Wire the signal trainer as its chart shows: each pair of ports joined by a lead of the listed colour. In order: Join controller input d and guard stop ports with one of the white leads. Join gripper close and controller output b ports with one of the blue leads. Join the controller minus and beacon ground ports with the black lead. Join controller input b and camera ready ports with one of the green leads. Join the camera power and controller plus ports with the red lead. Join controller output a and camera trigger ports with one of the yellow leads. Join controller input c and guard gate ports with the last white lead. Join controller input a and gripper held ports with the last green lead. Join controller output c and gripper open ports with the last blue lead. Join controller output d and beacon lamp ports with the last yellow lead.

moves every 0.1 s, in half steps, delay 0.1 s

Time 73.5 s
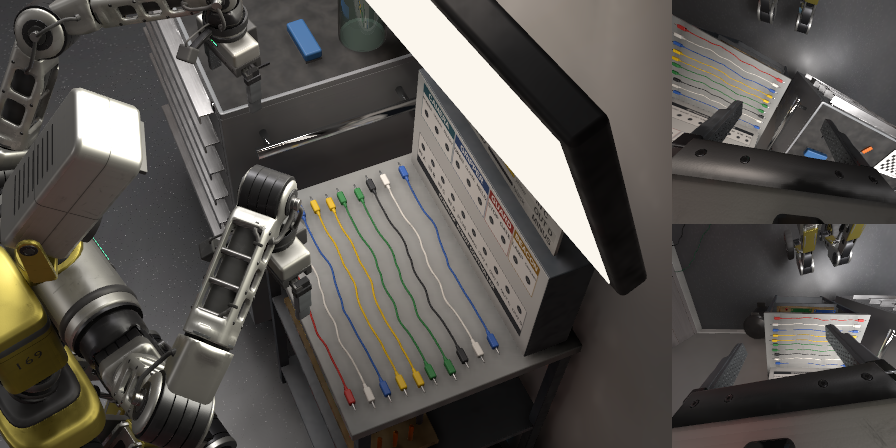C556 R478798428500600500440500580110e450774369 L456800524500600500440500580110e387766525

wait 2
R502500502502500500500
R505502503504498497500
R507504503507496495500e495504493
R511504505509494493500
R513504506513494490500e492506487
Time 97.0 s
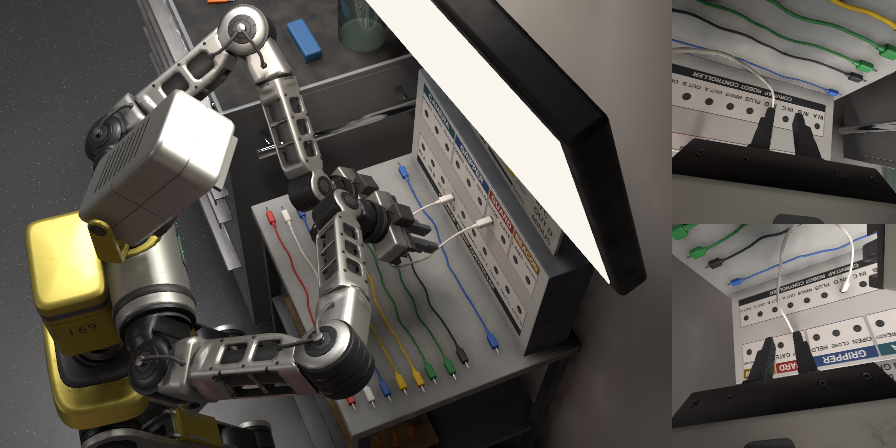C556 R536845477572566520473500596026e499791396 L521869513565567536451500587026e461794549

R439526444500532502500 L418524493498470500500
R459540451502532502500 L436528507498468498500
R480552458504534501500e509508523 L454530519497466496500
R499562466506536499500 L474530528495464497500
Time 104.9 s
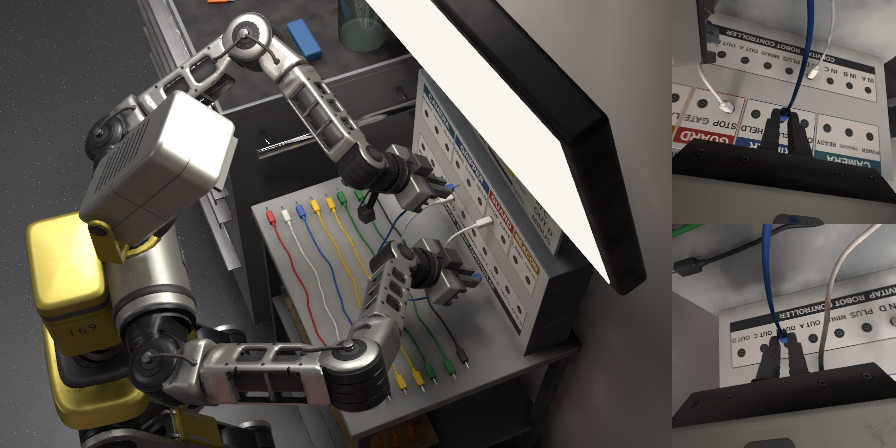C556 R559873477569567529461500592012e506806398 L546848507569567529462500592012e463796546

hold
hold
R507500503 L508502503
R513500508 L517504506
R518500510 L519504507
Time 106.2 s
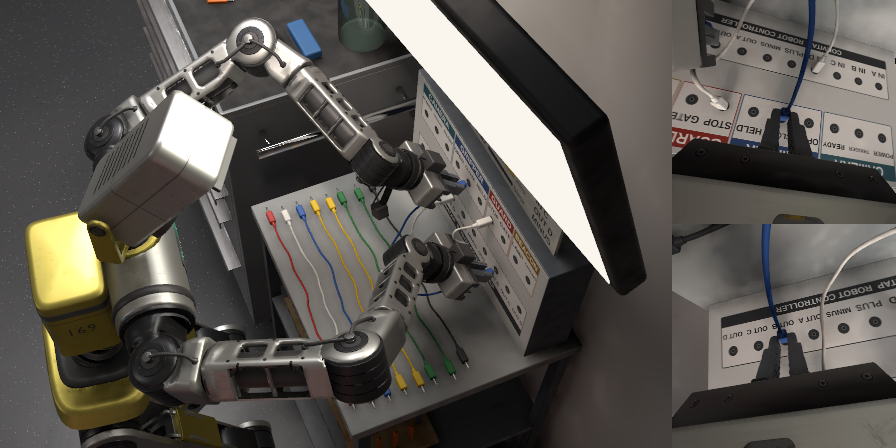C556 R564873480569567529461500592012e507807401 L552849510569567529461500592012e465798545

R513502506502500498500 L515500506501500496500
R521502509 L523500509
R521502509 L523500509
L521500509
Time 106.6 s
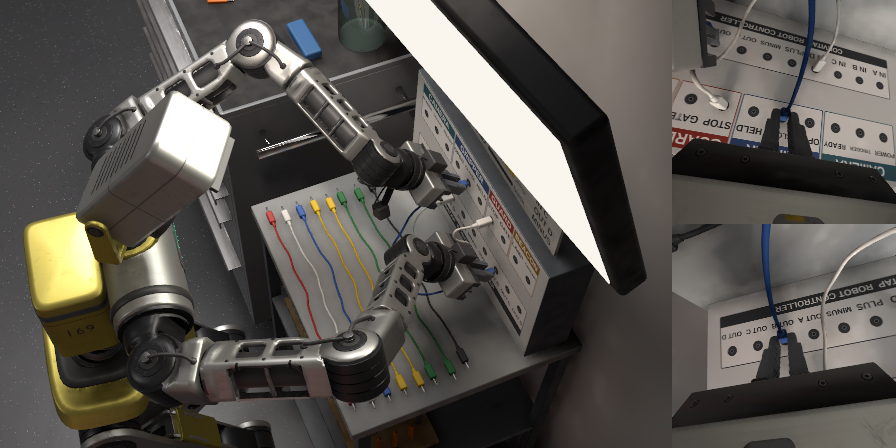C556 R565873480569567529462500592012e507808402 L553848510569567529461500592012e466799545

R515502506
hold
hold
R504502501500498500500 L504500501500500498500
R496500499 L496498499
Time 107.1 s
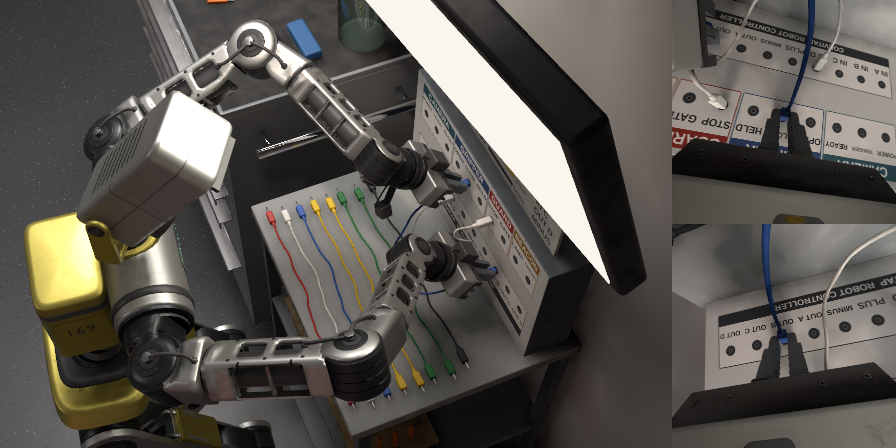C556 R566873480569567529461500592012e507808402 L553848510569567529461500592012e466799544

R496500499500500500500 L496498499500500500500
R496500499 L496498499
hold
hold
R498500500500500502510 L498498500500500500510
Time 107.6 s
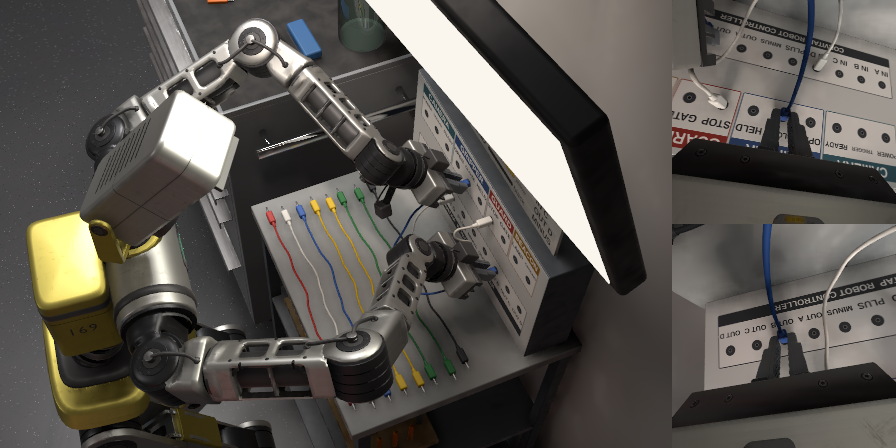C556 R566873480569567529461500592012e507808401 L553848510569567529461500592012e465798545

R500500500 L500498500
R498496498 L496496499
R491492495 L491492495
R478484489 L477486491
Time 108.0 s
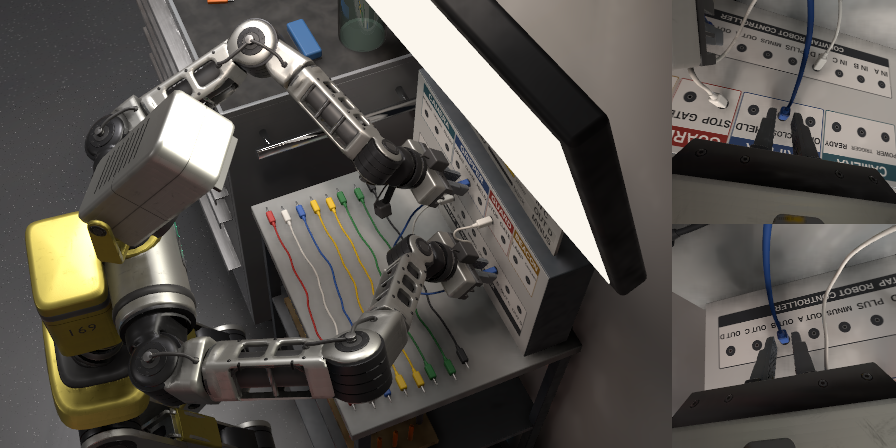C556 R565873480568567529461500592022e506807400 L553848510569567529461500592022e465798545

R465478481500502500500 L462482485500498500500
R447478471500504500500 L445482480500496500500
R434480461500506500500 L428486476500494500500
R423488454500510500500e480476462 L413494472500488500500
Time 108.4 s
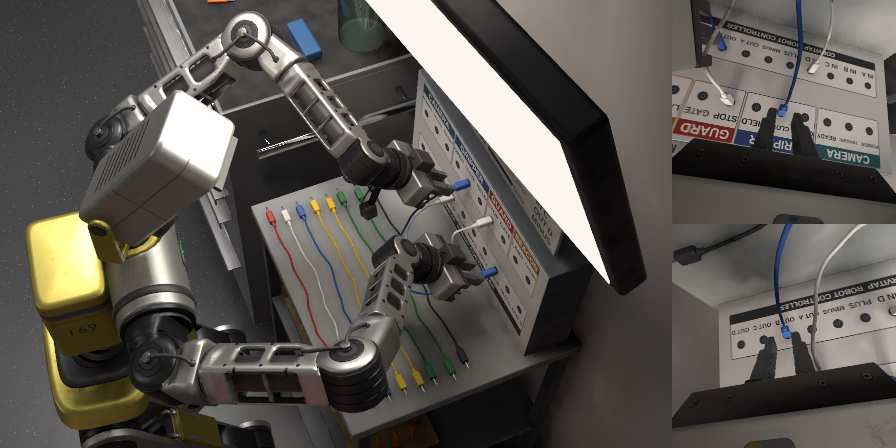C556 R558869476569567528462500592022e505804395 L545845507568567530460500592022e463794546

R414498452498516500500e484482474 L407502471500484500500
R412510450498522500500e492492485 L401508474500478502500
R414520448500528500500e500498498 L400514480500472502500
R426524446500530500500 L406522491500470500500
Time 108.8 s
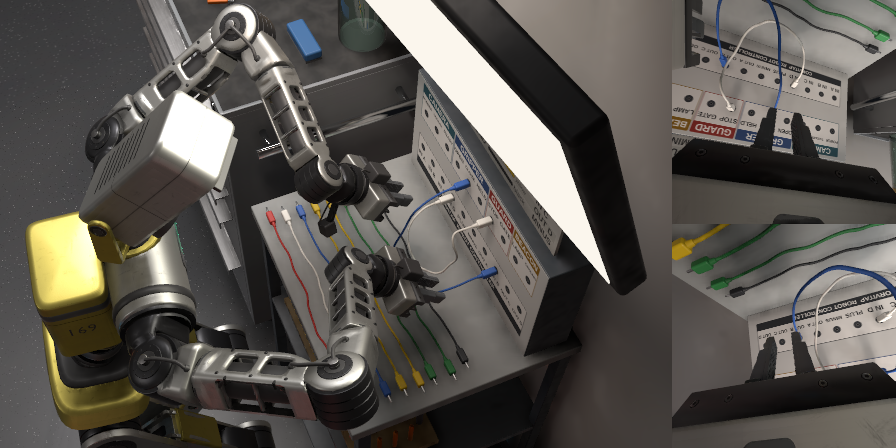C556 R540868466571567521472500596022e501801389 L525844501565567537450500587022e460789544

R438526450500530500500 L415530502500470500500
R458528458500534500500 L434542518500468502500
R477530467500536502500 L452552531500464502500
R497532476500536502500 L468564543498462502500e517522494
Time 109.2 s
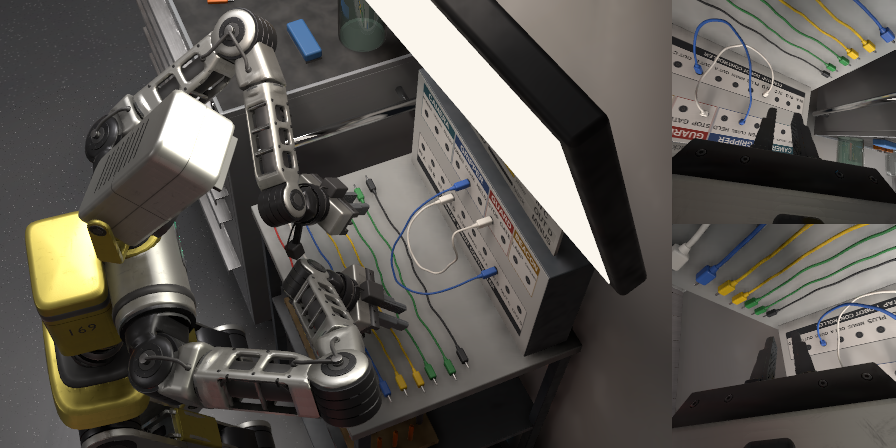C556 R526873455575566504495499600022e503802391 L507851501555566551432501573022e461787539

R507532481502538500500 L477570552498462500500
R511532480502538500500 L480574557500464500500
R513532480502536500500 L480574559500464502500
R513530478502536500500 L480572559500462502500
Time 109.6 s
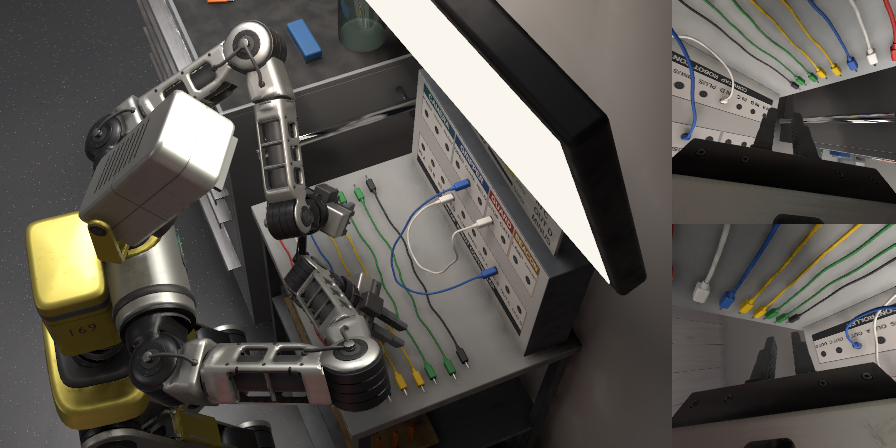C556 R527881449572567482527497596022e507809400 L500868514536567565412501548022e466796540

R513530478502538500500 L480570559500462500500
R515530480502538500500 L482570559500464500500
R518528481502536500500 L486566557500464500500
R525524488502534498500 L499554553500464500500
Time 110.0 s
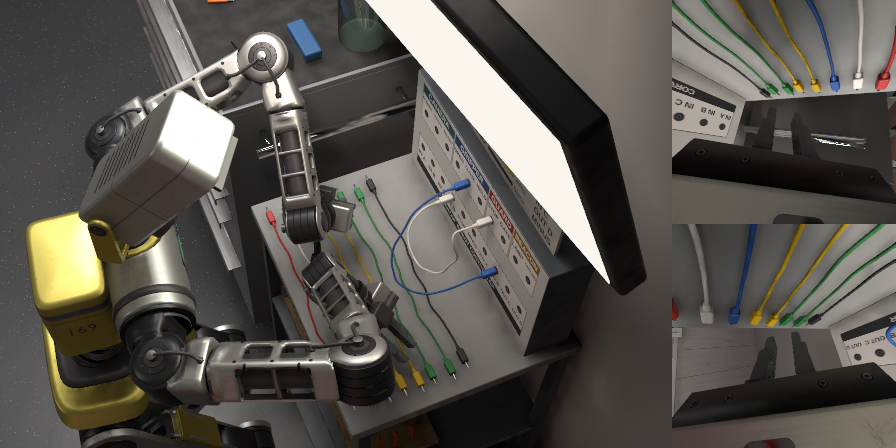C556 R530886445566567465550496587022e509814403 L496881525519567572403500525022e469804543

R534518497502534498500 L513542547500464500500
R544512508500534500500 L530526540500462500500
R551508517500534500500 L543514534500462500500
R555506520500532500500 L551508531498464500500
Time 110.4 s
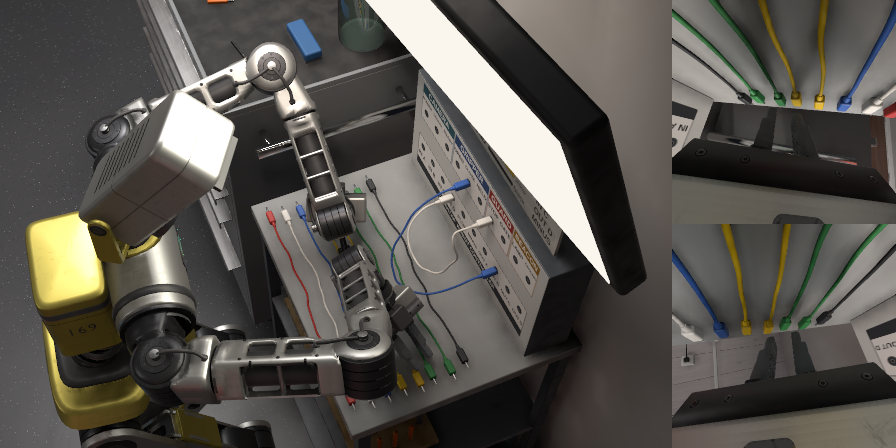C556 R539891445553567448573495568022e510821411 L500891537495567574400500492022e471814545

R555504520500530500500 L553504531498466500500
R551502519500528500500 L548502527500468500500
R545502516500524500500 L540504523502472498500
R532502510502518500500 L529502516500482498500
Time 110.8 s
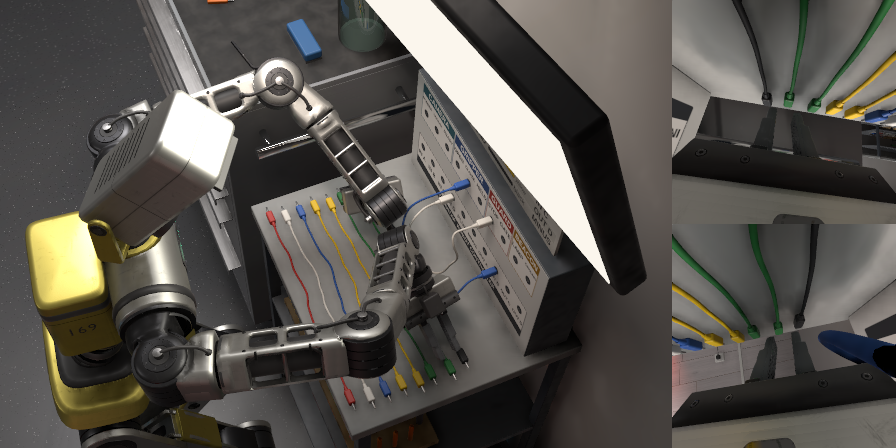C556 R550892449539567437587496549022e509826422 L511892543475567570406500467022e474821541

R519502505502510498500 L518500512500490500500
R508500503500504498500 L509500505500496500500
hold
hold
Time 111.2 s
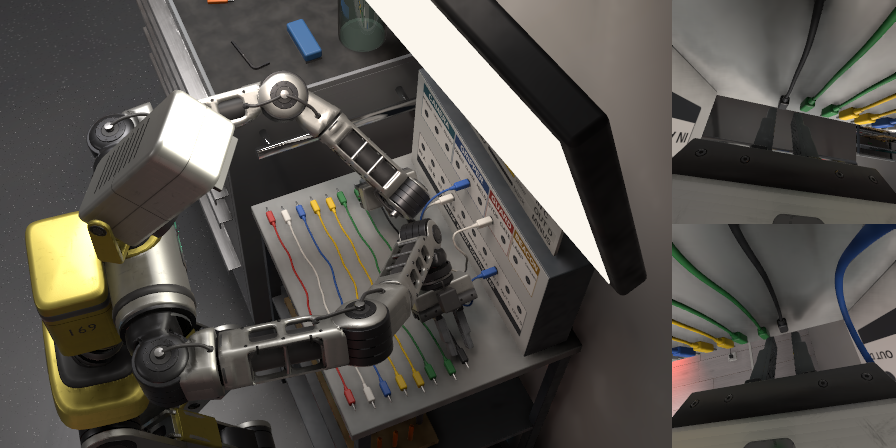C556 R554892450535567434590495543022e509827425 L514893545470567568408500460022e474823540

R500500500502500500500
hold
hold
hold
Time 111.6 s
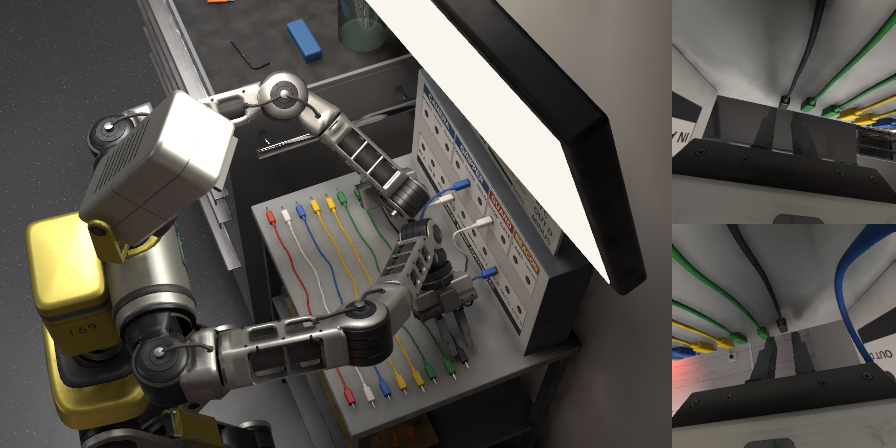C556 R554892450535567435590495543022e509827425 L514892545471567568408500460022e474823540

R502508502 L500510500500498500500
R504518501 L502518502502498498500
R502522502 L502524502502498498500
R502520500 L502522502
R502514500
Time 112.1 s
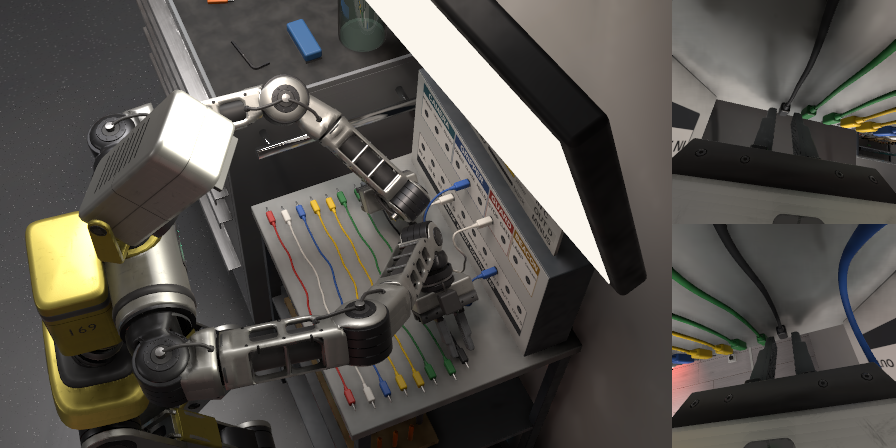C556 R554896451535567435590495543022e509830426 L514896546470567568409501459022e475826539

hold
L500500500
hold
R500500500498502500478 L500502500500500500478
hold
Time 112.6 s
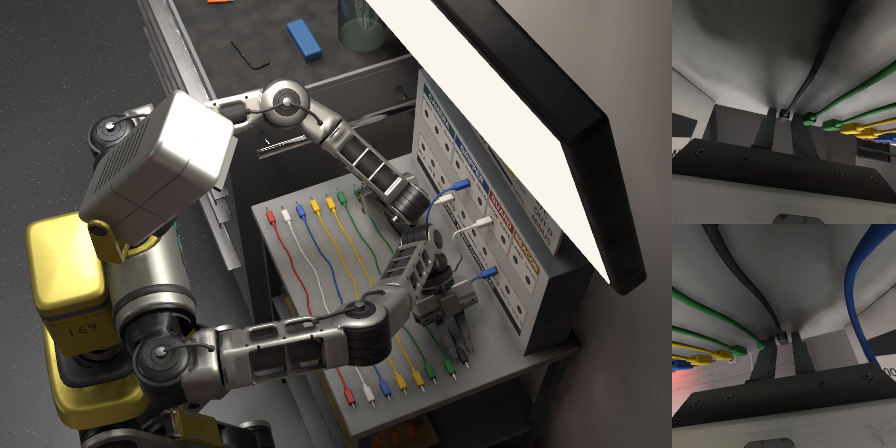C556 R555897451535567435590494543020e509830427 L515897546470567568409501459017e475827538

R500500500500500500500
hold
R500500500
hold
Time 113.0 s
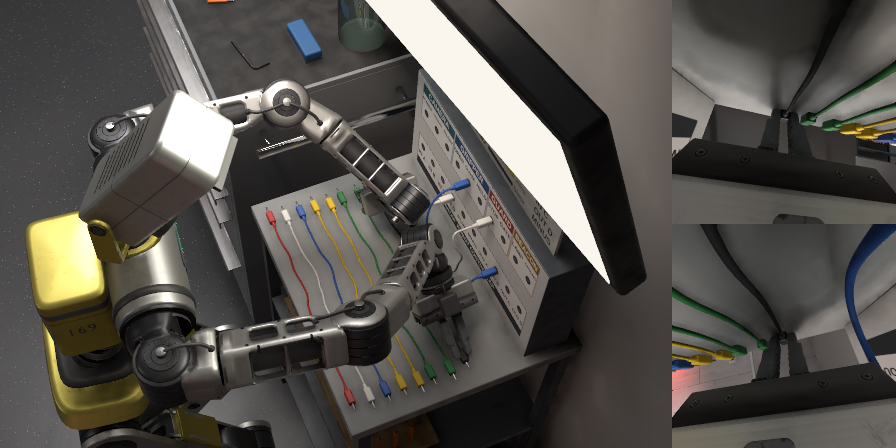C556 R555897451535567434590494543012e509830427 L515897546470567568409501459012e475827538

L500500500
R500494500 L500494500
R498484498 L498484498
R489472495500496500500 L491474495500504500500
R480462491500490502500 L482466488500510500500
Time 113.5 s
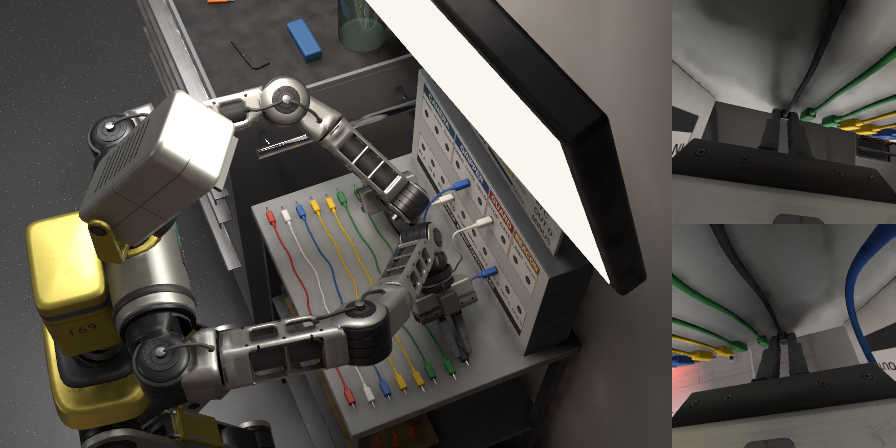C556 R554895451536567434590495543012e509829426 L514895545471567568409501460012e475825539

R469456484498484502500 L471464480500518500500
R461454479498478502500 L462464473500526500500
R454456474499474504500 L457468466500532502500
R450456473497470505500 L454472462500534502500
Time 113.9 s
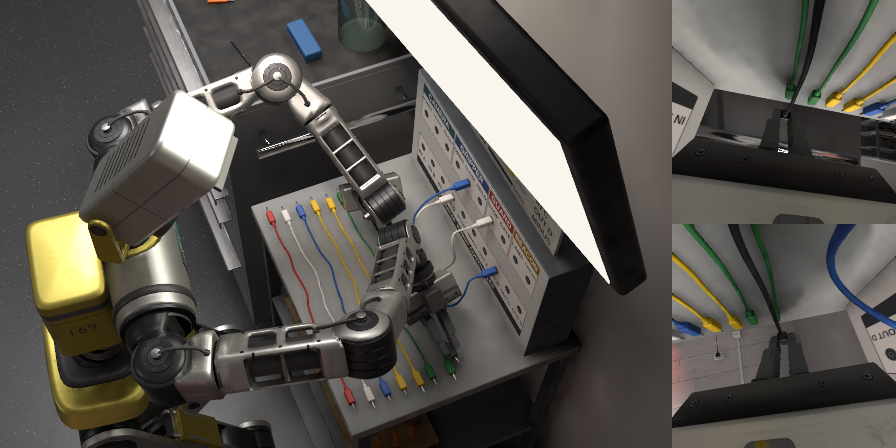C556 R547885447544567440583496556012e510821417 L507887541483567572403502475012e472816544

R448458477496468503500 L456474458500536502500
R451458481496468503500 L461474453500536502500
R459458484496468503500 L474476447500536502500e497466480
R472456488498466502500 L490478441500536502500
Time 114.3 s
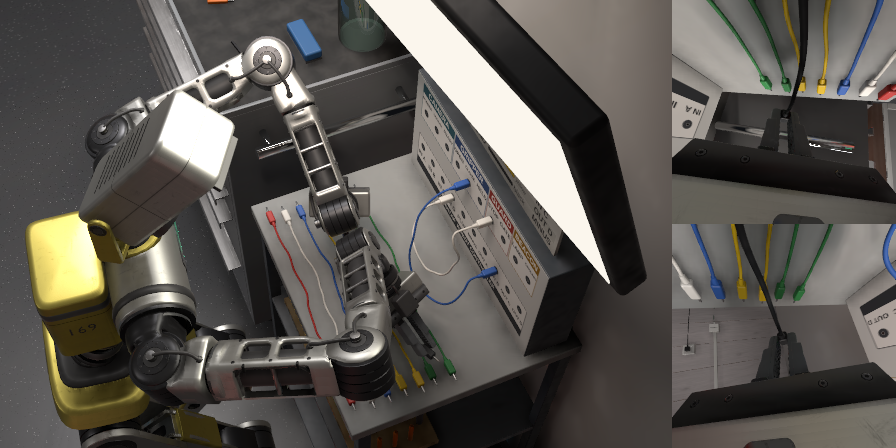C556 R535874442558567453564499577012e507809401 L498881529505567574400501507012e469806544

R485452492498464502500 L505480433500536502500
R493452497498464502500e475460453 L518482427500536500500
R498452498500464500500e473466449 L525482424500538500500
R500450498500464500500 L527482423500538500500
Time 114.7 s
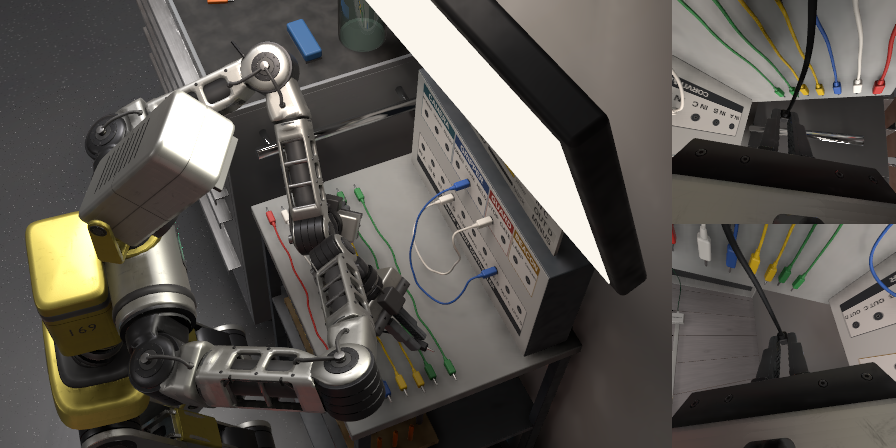C556 R533864440568567470541500591012e502801390 L501877513526567570406500534012e471802534

R500450500500464500500 L527480423500536500500
R502450500500464500500 L527482423500536500500
R502450500500464500500 L527482423500538500500
R502452500500462500500 L530482425500538500500
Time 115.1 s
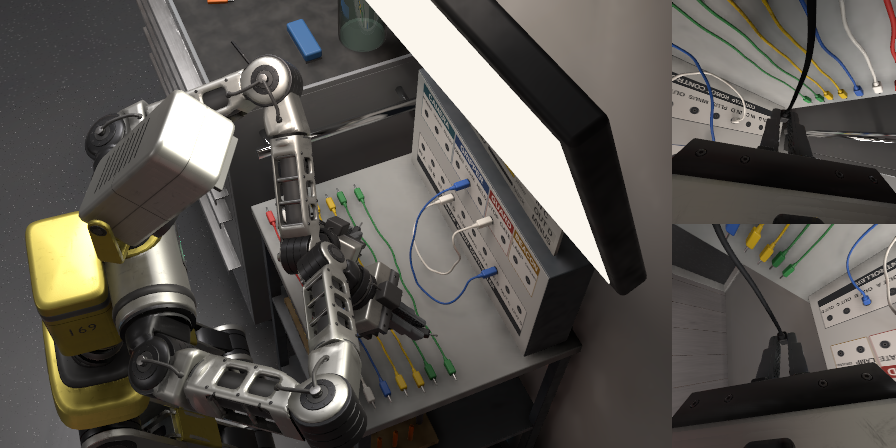C556 R533853440574567490514500599012e495799376 L507873496544567560419500559012e472800525

R509458507500462500500 L539484436498538500500
R522466515500464500500 L550488451498538500500
R538478525500464500500 L561494475500538500500
R553488531500464500500 L572496498500536498500
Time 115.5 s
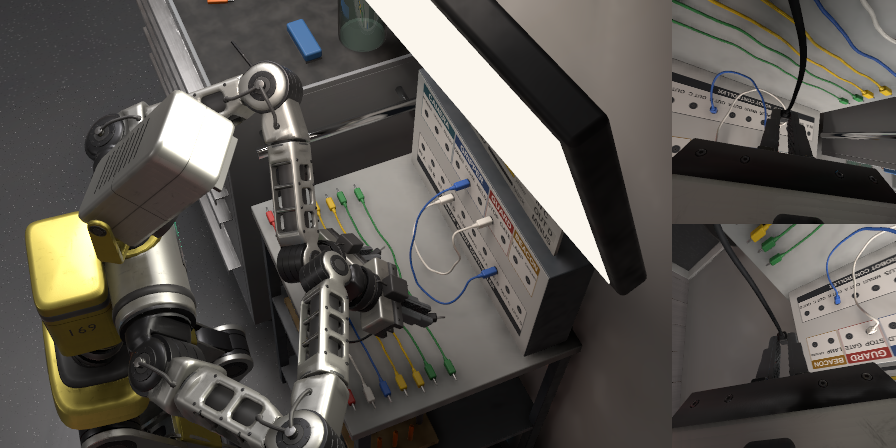C556 R536845443574567508489500599012e490800367 L516870486557567547437499577012e472799522

R565496533500468500500 L581500519500532498500
R574500534500472498500e511506508 L583502531500526500500
R577502533502480498500e518500524 L584502535498520500500
R577502531502488500500 L582502535498514500500
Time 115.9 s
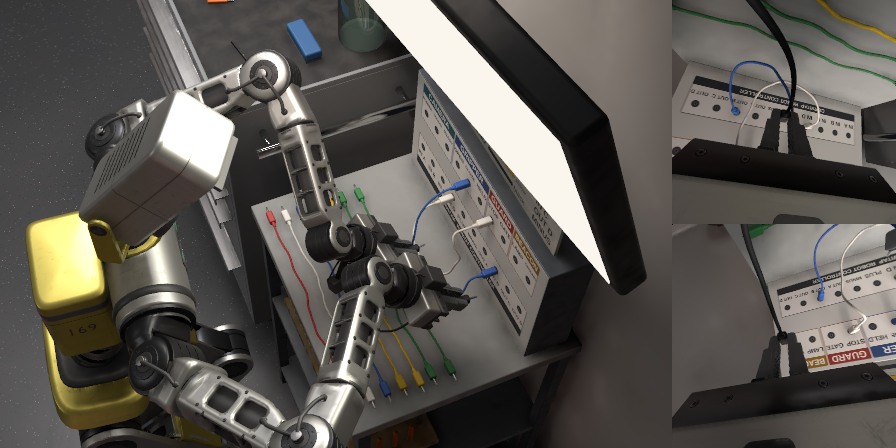C556 R553845451570567525466500594012e492803368 L536870491567567532457500590012e471801532

R571504528500492500500 L571504532
R560502526 L560502526500504500500
R543502518500498500500 L543500518
R526502512 L526500514
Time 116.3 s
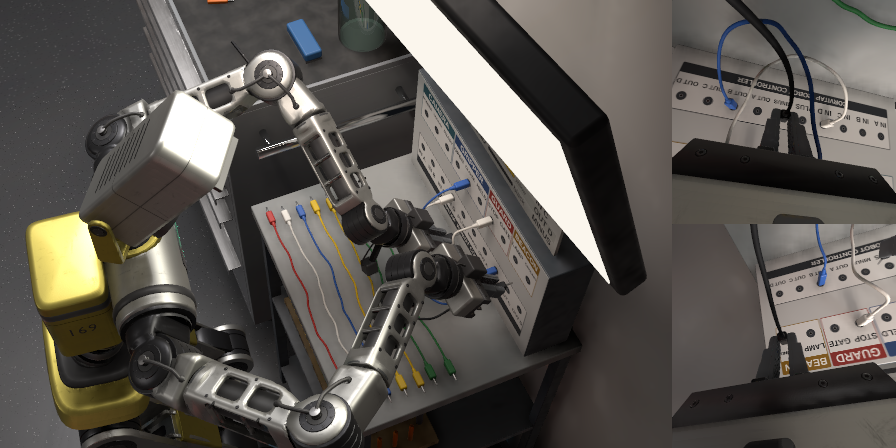C556 R566845456568567528462500592012e497803376 L549870497568567529461500592012e472805534

R513500504 L511500507
L502500502
R500500500
hold
R498502500 L500502500
R498514500 L500512498500502498500
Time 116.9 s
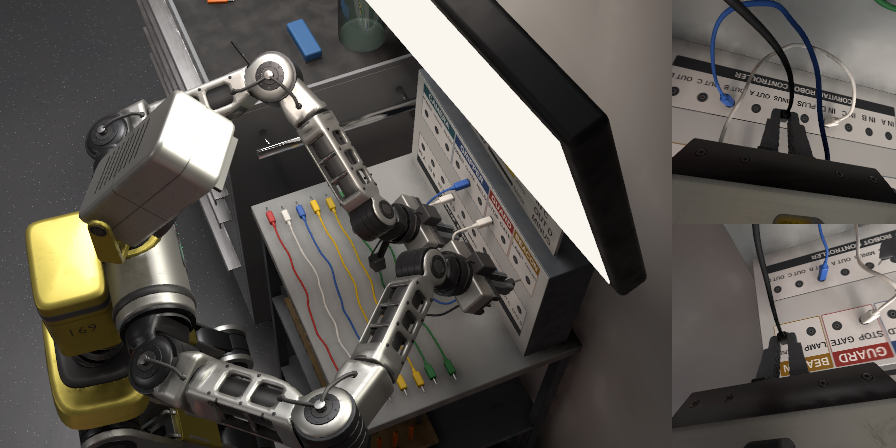C556 R568845457569567528462500592012e498804377 L551870498568567529460500592012e472806534

R500524500500500498500 L500524498
R507520503 L506518501
R513506506 L515506504
R515500508 L517500508
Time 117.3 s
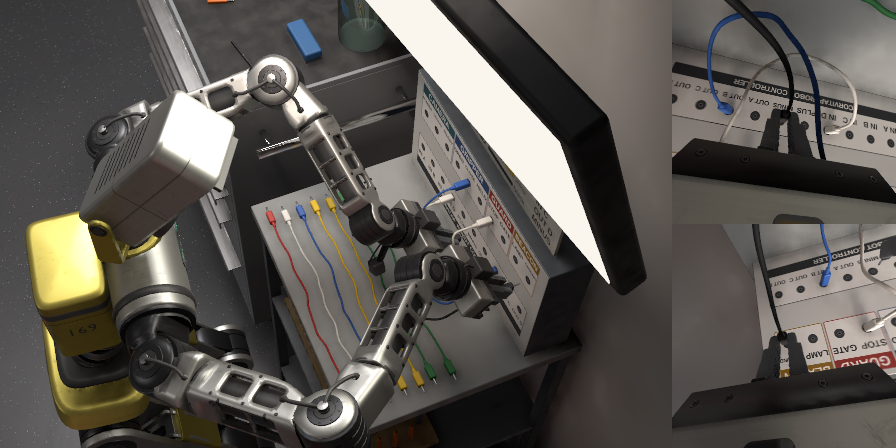C556 R569849457569566528462501592012e499805378 L552874498569566529461500592012e473808533

R517500508 L517500508
R519500507502500500500 L519500507502500498500
R521500509502500498500 L519500507
R523502509 L526500510501500496500
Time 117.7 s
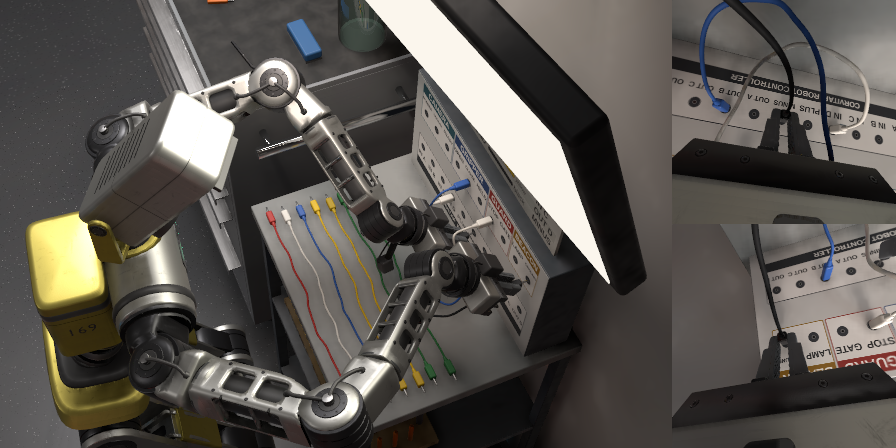C556 R572849459569566529461500592012e500805380 L555874499569566529461500592012e474809533

R528502510501500496500 L530500512
R521502509 L524500511501502496500
R519502507
hold
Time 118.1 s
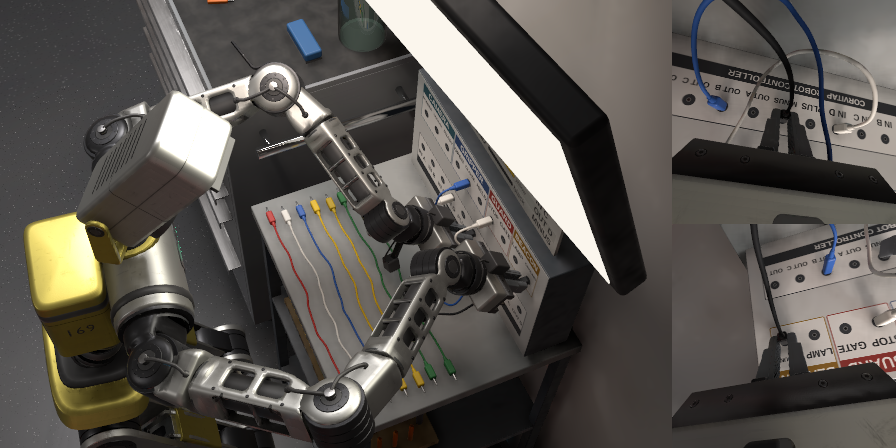C556 R574849460570566529462500592012e501806382 L557874500569566530461500592012e474810532

hold
hold
hold
R504502501500498500500 L507498503500500498500
R496500499500498502500 L498498498498500500500
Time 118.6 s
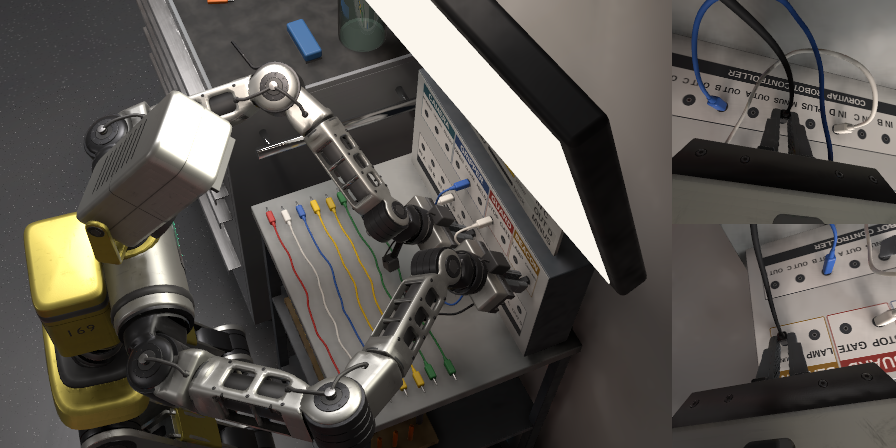C556 R574849460570566529462500592012e501806382 L557874500570566529461500592012e474810532

R494500499 L496498499
hold
hold
R498500500500500500510 L500498500500500500510
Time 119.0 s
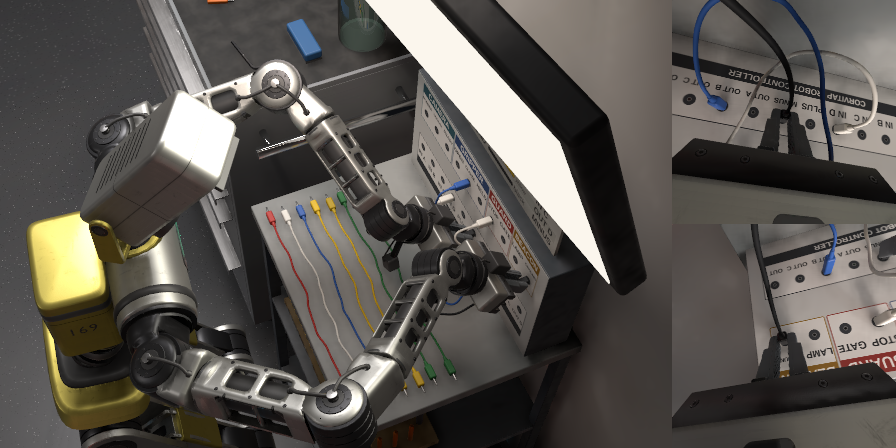C556 R574849460569566529461500592012e501806381 L557874500570566529461500592012e474810533

R500500500
R498496498 L498494498
R492492497 L492492497
R477486491e490488487 L477484493
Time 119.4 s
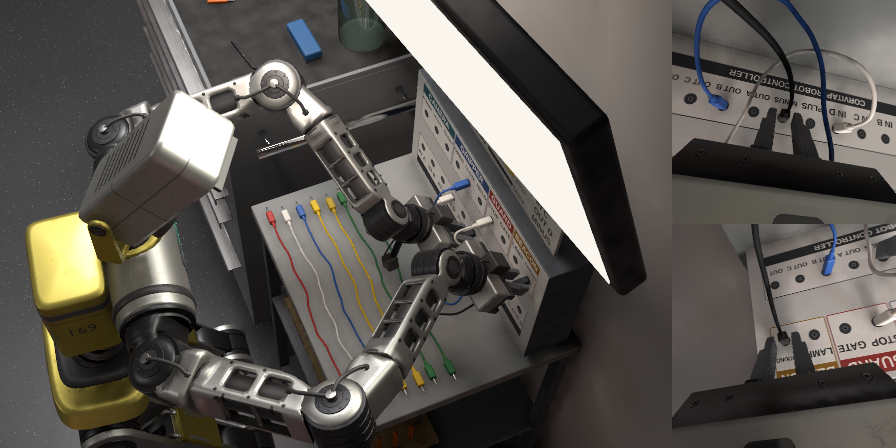C556 R574848460569566529461500592022e500806381 L557873500570566529462500592022e473809533

R463482483500502502500e482484476 L462478489
R446482473500504502500e475486465 L441478484500496502500
R433486467498506500500 L424480480500494502500
R422494463498510500500 L414488476500488502500e489466492
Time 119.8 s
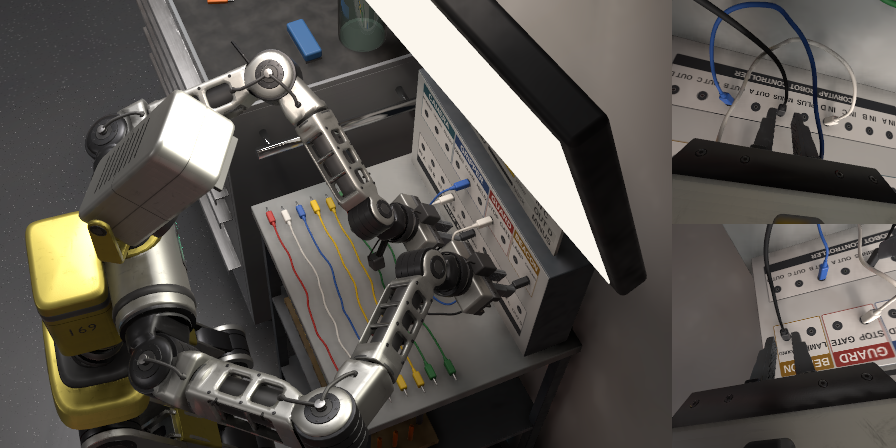C556 R566845456569566528462500593022e497803376 L549870498569566529461500592022e472804535

R415502460500516502500 L407500471500482500500e495472477
R413510458500522502500 L404512463500476500500
R415514460500528500500 L404520463500472502500
R426522462500530500500 L411524474500470502500
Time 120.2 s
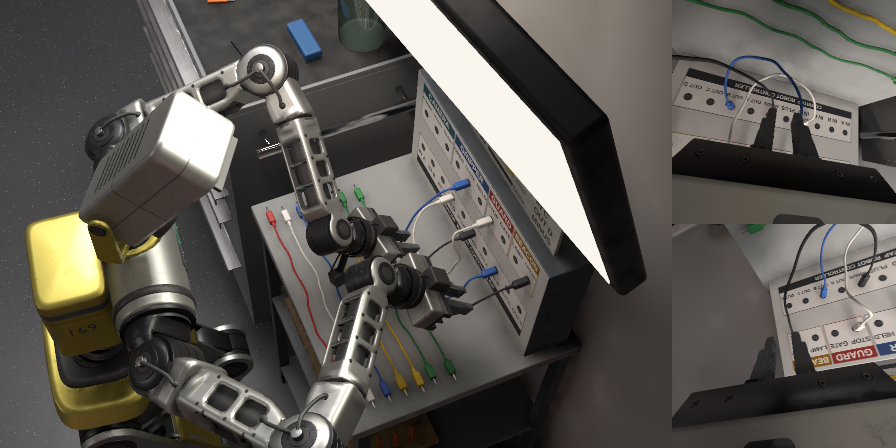C556 R548845447572567520473500596022e490803367 L529869491565566537450500587022e470799530

R437530469500532500500 L422526489500468500500
R456542478498534500500 L436528515500466500500
R474554486498536502500 L451530539500464500500
R489566492500538502500e539496561 L464532560498464502500
